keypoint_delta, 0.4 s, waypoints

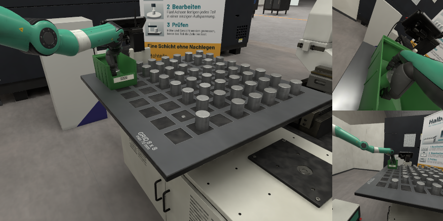R -282 398 1149, 1 100 4, -26 -3 96, 72, tips 22 12 153, 30 104 155, 5 105 155. Camera 439, -1 48 88, 100 2 0

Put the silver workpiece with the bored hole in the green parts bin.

R501473500501500496499500504t500500500i500500500m500499500
